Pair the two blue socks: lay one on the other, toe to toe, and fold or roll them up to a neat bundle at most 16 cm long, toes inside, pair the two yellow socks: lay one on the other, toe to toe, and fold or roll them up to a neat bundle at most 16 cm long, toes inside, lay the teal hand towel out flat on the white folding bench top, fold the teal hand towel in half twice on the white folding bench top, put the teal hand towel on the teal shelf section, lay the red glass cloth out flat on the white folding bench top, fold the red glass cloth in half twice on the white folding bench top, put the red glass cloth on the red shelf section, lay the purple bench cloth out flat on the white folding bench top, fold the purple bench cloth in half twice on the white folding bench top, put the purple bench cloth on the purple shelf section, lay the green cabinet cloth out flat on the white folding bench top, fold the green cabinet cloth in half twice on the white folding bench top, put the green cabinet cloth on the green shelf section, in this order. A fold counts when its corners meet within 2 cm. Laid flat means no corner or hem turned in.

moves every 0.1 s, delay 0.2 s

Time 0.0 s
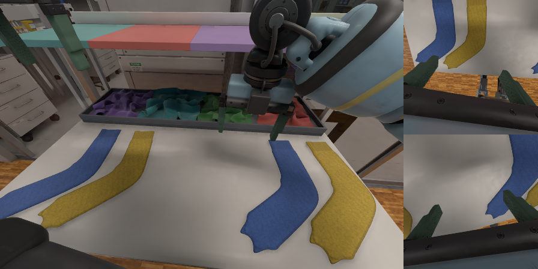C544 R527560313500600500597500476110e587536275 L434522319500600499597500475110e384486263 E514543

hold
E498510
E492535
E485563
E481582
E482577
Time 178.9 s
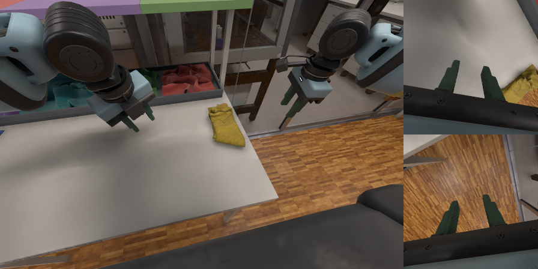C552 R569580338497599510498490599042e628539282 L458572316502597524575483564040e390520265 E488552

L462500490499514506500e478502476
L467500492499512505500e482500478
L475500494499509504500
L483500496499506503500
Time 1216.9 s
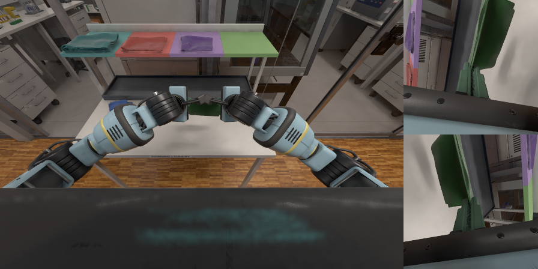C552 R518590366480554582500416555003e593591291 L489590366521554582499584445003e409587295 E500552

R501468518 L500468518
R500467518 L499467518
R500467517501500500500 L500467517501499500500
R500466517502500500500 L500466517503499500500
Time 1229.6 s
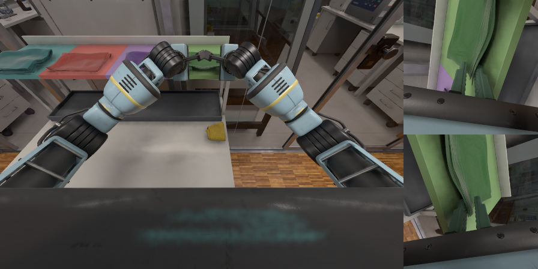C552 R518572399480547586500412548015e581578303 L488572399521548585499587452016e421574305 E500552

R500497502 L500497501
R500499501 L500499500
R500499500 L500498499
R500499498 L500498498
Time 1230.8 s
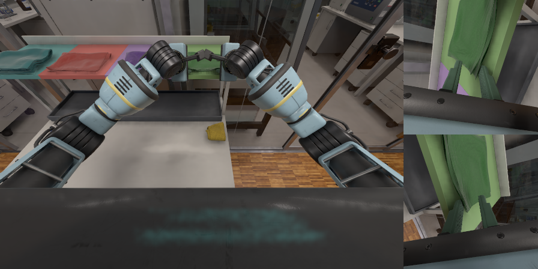C552 R518570394479547586500412548028e582578302 L488570394521547585499587452032e419575305 E500552

R500497486499500500497 L500497487499500500500
R500497490499500500500 L499498489499500500495
R500499495 L500499493499500500500
L500500498
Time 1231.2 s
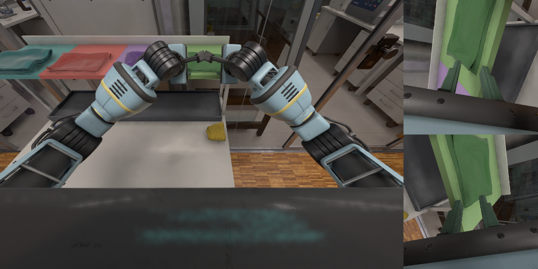C552 R517569388479548585500413549030e584579301 L488569388521548585499587451035e417576304 E500552

hold
R500500500
hold
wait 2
R501499497499500500505 L500498497500500500505
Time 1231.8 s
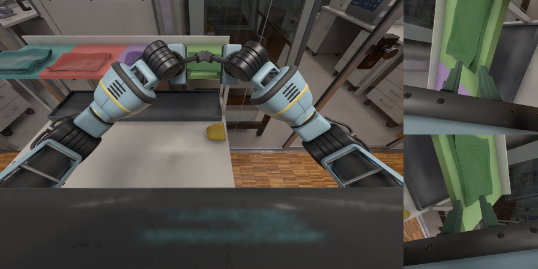C552 R517569387480548585500413549030e585579301 L488569387521549585499587450030e417576304 E500552

R502497493 L499497493499500500500
R504494489499500500500 L497494489
R505493486498500500500 L496493486498500500500
R505492484498500500500 L496492484
R505492485498500500505 L496493484498500501505
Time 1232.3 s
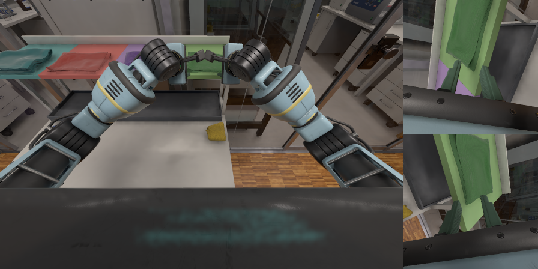C552 R518568384480549585500414550035e586579301 L488568384521550584499586449035e416576303 E500552

R504495488 L497495487
R503496492499500500500 L498496492
L499498497
R500499499
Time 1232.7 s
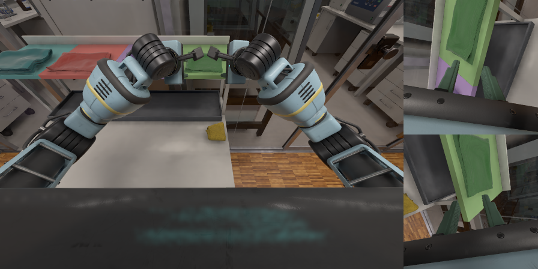C552 R520565378479551583500415553040e588578301 L486565378521552583498585447040e414575303 E500552

hold
L500500500
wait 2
L500499506498499499497
L500498514496499499493
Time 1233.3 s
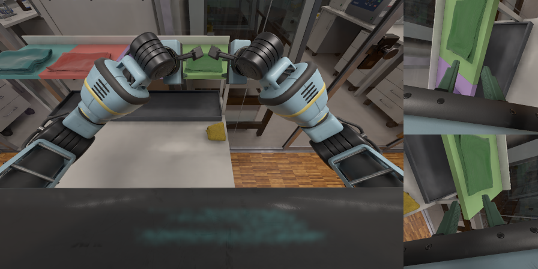C552 R521564377479552583500415553040e589578300 L486564377521552583498585447040e413575303 E500552

L501496523494500500500
L501495529493500500497
L500496530493500500500
L500498527493500499500
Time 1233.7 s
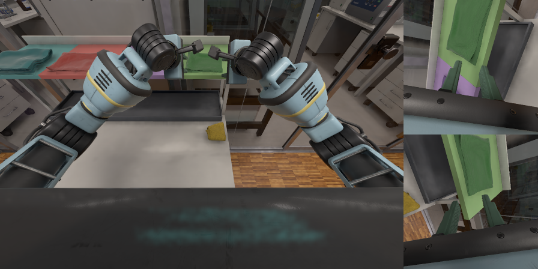C552 R521564377480552583500415553040e589578300 L486563383520556580499582443033e416572305 E500552

L500500524494500499500
L500501521495500500500
L500503518496500500500
L501505516496500500500
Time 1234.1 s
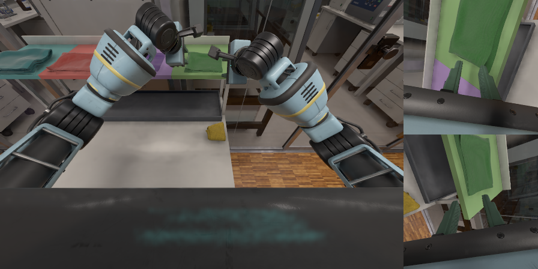C552 R521564377480552583500415553040e589578300 L486562394521564574500575434030e423564309 E500552

L500506513497500500500
L501506509498500500500
L500506505
L500506501
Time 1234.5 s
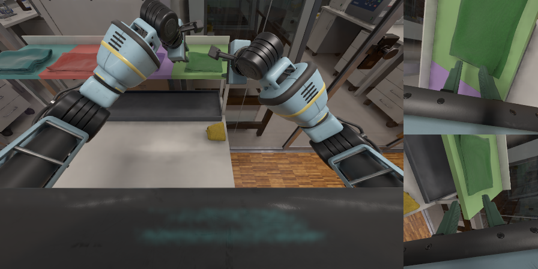C552 R521564377480552583500415553040e589578300 L486564401521569570500571430030e429560310 E500552

L500507499
L500508499
L500508498
L500507498
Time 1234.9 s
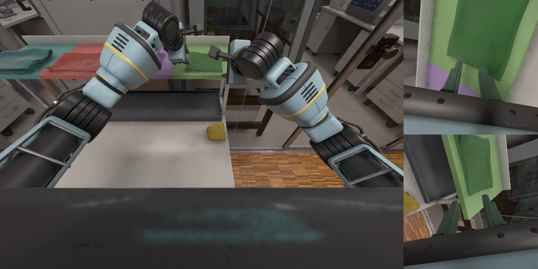C552 R521564377479552583500415553040e589578300 L486567403521569569500571429030e429561310 E500552

L500506498
L500505498
L499505497
L499504497
